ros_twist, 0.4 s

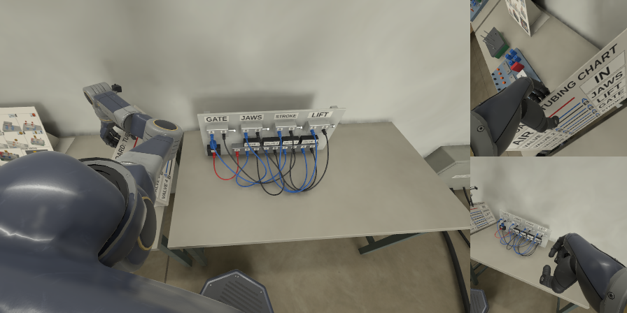R 382 -476 1433, 1 44 -90, 82 51 26, 10, tips 18 30 106, 17 65 108, 7 44 74, -10 40 66, -21 39 59. L 366 699 1094, 20 -32 -93, 38 -85 37, 42, tips 15 -18 124, 21 -75 126, 4 -75 125, -12 -76 122, -28 -79 109. Base. Head 28 52. Camera 100 35 1673, 54 29 -79, 47 -88 0

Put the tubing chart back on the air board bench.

right_twist: {linear: {x: 0.000, y: 0.000, z: 0.000}, angular: {x: 0.00, y: 0.00, z: 0.00}}
right_gripper: {position: 0.009}
right_thumb: {thumb_x: 0.000, thumb_y: 0.000, thumb_z: 0.000}
right_index: {index_x: 0.000, index_y: 0.000, index_z: 0.000}
right_middle: {middle_x: 0.000, middle_y: 0.000, middle_z: 0.000}
right_ring: {ring_x: 0.000, ring_y: 0.000, ring_z: 0.000}
right_little: {little_x: 0.000, little_y: 0.000, little_z: 0.000}
left_twist: {linear: {x: 0.000, y: 0.000, z: 0.000}, angular: {x: 0.00, y: 0.00, z: 0.00}}
left_gripper: {position: 0.028}
left_thumb: {thumb_x: 0.000, thumb_y: -0.011, thumb_z: 0.000}
left_index: {index_x: 0.000, index_y: 0.014, index_z: 0.000}
left_middle: {middle_x: 0.000, middle_y: 0.014, middle_z: 0.000}
left_ring: {ring_x: 0.000, ring_y: 0.014, ring_z: 0.000}
left_little: {little_x: 0.000, little_y: 0.014, little_z: 0.000}
cmd_vel: {linear: {x: 0.000, y: 0.000}, angular: {z: 0.000}}
head: {pan: 0.00, tilt: 0.00}
